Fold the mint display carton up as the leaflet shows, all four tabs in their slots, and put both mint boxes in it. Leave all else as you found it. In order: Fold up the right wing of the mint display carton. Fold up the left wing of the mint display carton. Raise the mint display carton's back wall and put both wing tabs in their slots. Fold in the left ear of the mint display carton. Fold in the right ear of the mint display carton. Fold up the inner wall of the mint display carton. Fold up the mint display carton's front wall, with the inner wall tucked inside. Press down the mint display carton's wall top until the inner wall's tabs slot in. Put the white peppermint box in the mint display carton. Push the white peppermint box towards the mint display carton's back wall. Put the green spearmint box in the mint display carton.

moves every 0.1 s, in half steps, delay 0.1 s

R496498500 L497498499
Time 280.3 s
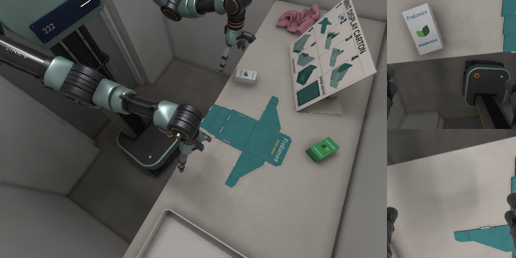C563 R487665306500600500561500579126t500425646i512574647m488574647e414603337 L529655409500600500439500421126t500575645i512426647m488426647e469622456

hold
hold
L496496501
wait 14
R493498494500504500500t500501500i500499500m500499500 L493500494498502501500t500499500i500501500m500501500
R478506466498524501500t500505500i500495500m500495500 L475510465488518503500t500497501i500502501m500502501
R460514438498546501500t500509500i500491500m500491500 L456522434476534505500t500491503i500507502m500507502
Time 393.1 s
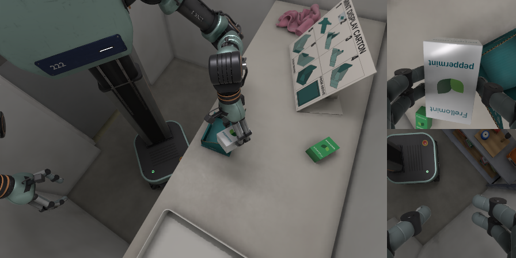C563 R377654273522597509537500407049t500466645i512533646m488532646e314627322 L518643317515596474446530579052t500535645i512466646m488466647e519622403

L454530577506464507500
L465550572508462507500
L480564561508460507500
L493576549506460507500
L506580535507466505500
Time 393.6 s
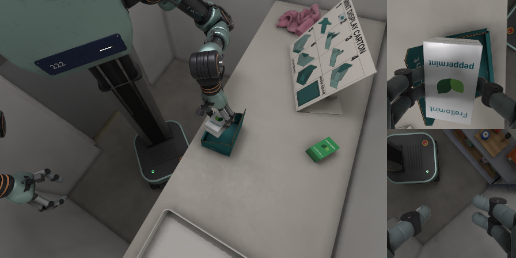C563 R377654273522597509537500407049t500466645i512533646m488532646e314627322 L511658335516598486419521555052t500535645i512466646m488466647e510622419

L511582526507470505500
L510570517503478503500
L508552512502488501500
L504528506
L501506503500498500500
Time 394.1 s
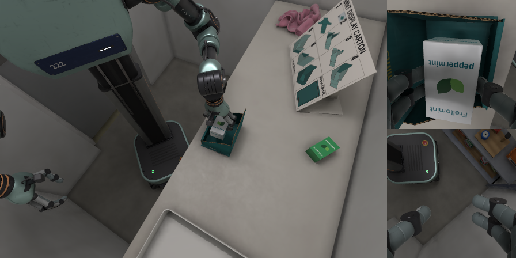C563 R377654273522597509537500407049t500466645i512533646m488532646e314627322 L513675339515599492410517541052t500535645i512466646m488466647e501626422

L499498502
hold
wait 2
L497494503
hold
L497496501
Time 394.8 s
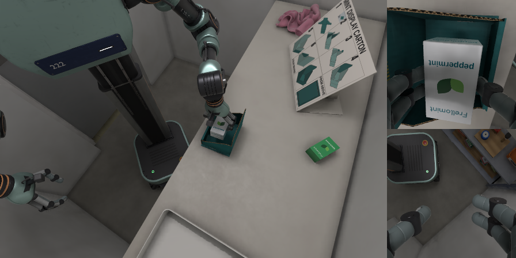C563 R377654273522597509537500407049t500466645i512533646m488532646e314627322 L513675339515598492410517540052t500535645i512466646m488466647e500627422

hold
hold
hold
L505518498500502500500
L510540496
L508544497
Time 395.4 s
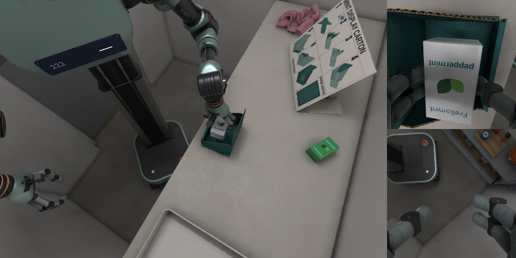C563 R377654273522597509537500407049t500466645i512533646m488532646e314627322 L514678338515599492410517541052t500535645i512466646m488466647e497629421

L503538497
L503530499
L502522501
L499516502
L499512502
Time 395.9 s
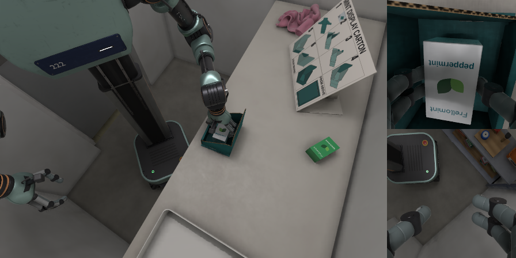C563 R377654273522597509537500407049t500466645i512533646m488532646e314627322 L515688337515599492410517541052t500535645i512466646m488466647e492631420

L499506502
L499504502t500490498i500507499m500508498
Lt500497500i500503500m500503500
L499498502t500501500i500499500m500499500
Lt500502500i500498500m500498500
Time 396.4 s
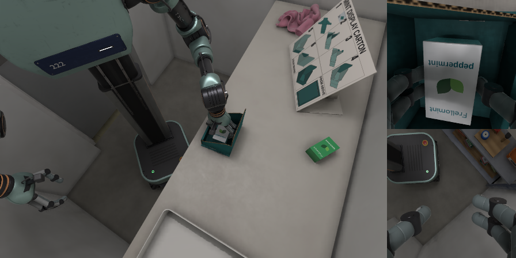C563 R377654273522597509537500407049t500466645i512533646m488532646e314627322 L515689337515599492411517541053t500535645i512465646m488465647e491632420

Lt500503500i500497500m500497500
Lt500503500i500497500m500497500
Li500498500
Lt500502500
Lt500502500i500499500m500499500
L499490502497500497500
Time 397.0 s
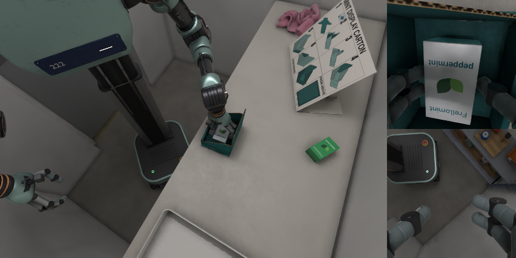C563 R377654273522597509537500407049t500466645i512533646m488532646e314627322 L515689337515599492411517541061t500539645i512462646m488461647e491632420

L497482503497500492500
L494480504493500484500
L491482505489500478500t500496500i500504500m500504500
L494486504489500478500i500503500m500503500
L499492504492500482500t500497500i500503500m500503500
